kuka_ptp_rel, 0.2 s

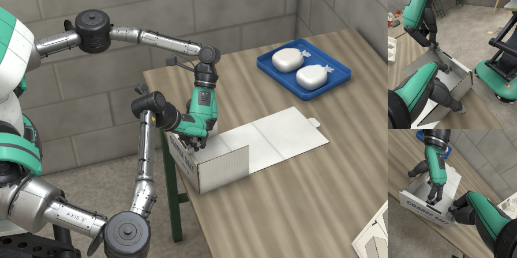R joints 77 39 -64 117 48 -89 58, 502 -62 128, 0 0 -100, 99 17 0, 0, tips 15 63 116, 23 46 123, 5 38 118, -10 43 57, -22 42 51. L joints 97 22 -98 57 131 -84 -64, 524 61 72, -29 11 -95, 20 98 5, 96, tips 15 11 123, 24 -105 125, 6 -105 125, -10 -40 66, -21 -39 59. Torso joints 230. Base. Camera 239 -1237 1253, 17 73 -66, 96 -27 -5

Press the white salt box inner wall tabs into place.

R: PTP_REL {A1 -0.31, A2 0.05, A3 -0.18, A4 -0.04, A5 -0.34, A6 0.30, A7 0.03}
R: SET_thumb({thumb_x -0.9, thumb_y -4.8, thumb_z 4.1})
R: SET_index({index_x 0.7, index_y 2.2, index_z 1.9})
R: SET_middle({middle_x 0.9, middle_y 2.7, middle_z 1.9})
L: GRIP(95.6)
